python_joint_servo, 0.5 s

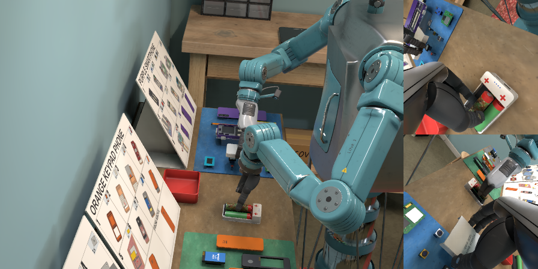R joints 34 43 -57 126 55 -64 -25, 331 -80 70, 14 -1 -99, 5 100 0, 53, tips 15 12 124, 21 81 125, 4 81 125. L joints 30 42 -55 124 -136 77 142, 343 144 33, 28 29 -92, 7 94 32, 6, tips 14 -29 124, 16 -58 125, 7 -44 68. Torso joints 355. Base. Camera 478 1565 961, -2 -89 -46, -100 -2 6
right.servo_j([0.592, 0.746, -0.996, 2.195, 0.960, -1.110, -0.433])
right.gripper.move(0.053)
right.move_thumb(0.015, 0.012, 0.124)
right.move_index(0.021, 0.081, 0.125)
right.move_middle(0.004, 0.081, 0.125)
left.servo_j([0.519, 0.727, -0.963, 2.169, -2.382, 1.349, 2.476])
left.gripper.move(0.006)
left.move_thumb(0.014, -0.029, 0.124)
left.move_index(0.016, -0.058, 0.125)
left.move_middle(0.007, -0.044, 0.068)
torso.move(0.355)
base.move(0.000, 0.000, 0.000)

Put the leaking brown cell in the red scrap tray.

right.gripper.move(0.039)
right.move_thumb(0.019, 0.056, 0.111)
right.move_index(0.020, 0.052, 0.118)
right.move_middle(0.004, 0.065, 0.121)
left.servo_j([0.475, 0.838, -0.841, 2.223, -2.182, 1.200, 2.411])
left.gripper.move(0.000)
left.move_thumb(0.016, -0.033, 0.124)
left.move_index(0.017, -0.055, 0.124)
left.move_middle(0.007, -0.045, 0.066)
